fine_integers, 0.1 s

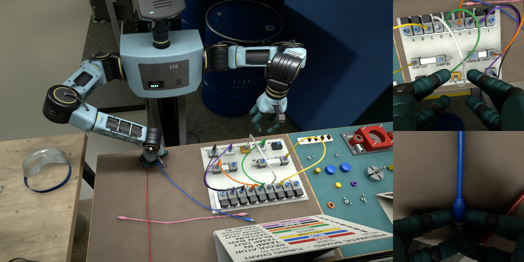R 340 -93 858, -16 -9 -98, 48 -87 0, 7, tips 19 -11 108, 19 12 108, -19 7 108, -19 -6 108. L 445 301 1175, 12 -2 -99, -14 -99 0, 18, tips 19 17 131, 19 -17 131, -19 -17 131, -19 17 131. Base. Camera 854 -10 1786, -56 12 -82, 16 99 3
34043,-9343,85774,29872,7730,-2821,711,1868,-1084,10794,1857,1247,10782,-1857,671,10771,-1857,-636,10780,44545,30108,117523,31144,-2259,1872,1781,1863,1721,13067,1857,-1681,13121,-1857,-1735,13065,-1857,1720,13075,0,0,0

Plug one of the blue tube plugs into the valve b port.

34046,-9465,86545,29843,7707,-2914,0,1867,-955,10778,1857,898,10651,-1857,521,10646,-1857,-486,10654,44615,30076,117510,31147,-2258,1868,1791,1863,1644,13070,1857,-1662,13112,-1857,-1745,13063,-1857,1748,13083,-3,-8,0
